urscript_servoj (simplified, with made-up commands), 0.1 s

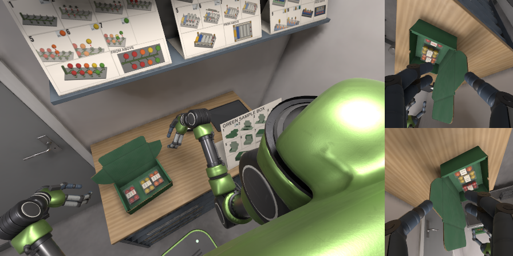R joints 16 1 114 23 -74 -160, 531 -223 1117, 12 54 -83, -93 34 9, 50, tips 0 -35 145, 12 33 147, -12 33 146. L joints 10 -1 116 19 -73 -155, 530 193 1114, 12 -54 -83, 94 34 -9, 50, tips 0 34 145, 12 -33 146, -12 -33 146. Torso joints 835. Base. Head -36 53. Camera 97 -36 1832, 48 -36 -80, -59 -81 1
right: servoj([0.2842, 0.0092, 1.9896, 0.4071, -1.2987, -2.8007])
right: rq_move(153)
right: set_thumb([0.000, -0.035, 0.145])
right: set_index([0.012, 0.033, 0.147])
right: set_middle([-0.012, 0.033, 0.146])
left: servoj([0.1804, -0.0159, 2.0170, 0.3367, -1.2673, -2.7120])
left: rq_move(154)
left: set_thumb([0.000, 0.034, 0.145])
left: set_index([0.012, -0.033, 0.146])
left: set_middle([-0.012, -0.033, 0.146])
set_torso([0.835])
set_base([0.000, 0.000, 0.0000])
set_head([-0.6275, 0.9257])

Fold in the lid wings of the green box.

right: servoj([0.2890, 0.0087, 1.9892, 0.4114, -1.3000, -2.8046])
right: set_thumb([0.000, -0.034, 0.146])
right: set_index([0.012, 0.032, 0.146])
right: set_middle([-0.012, 0.033, 0.147])
left: servoj([0.1760, -0.0186, 2.0217, 0.3326, -1.2664, -2.7079])
left: rq_move(153)
set_base([0.001, 0.003, -0.0046])
